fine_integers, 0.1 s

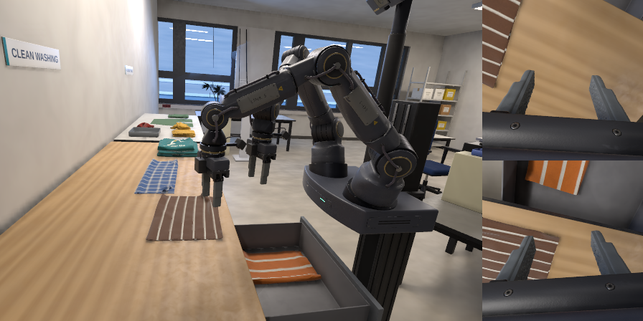R 427 57 1022, 3 1 -100, -34 94 0, 64. L 589 194 1011, 0 0 -100, -34 94 0, 63. Base. Camera 646 878 1318, -18 -94 -28, -98 17 7
42693,5698,102159,-5367,30599,114,6399,58891,19438,101146,5398,-30915,18,6341,0,0,0

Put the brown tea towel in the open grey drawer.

42611,5795,102186,-5367,30587,107,6399,58810,19555,101165,5409,-30920,23,6341,3587,-600,-1096
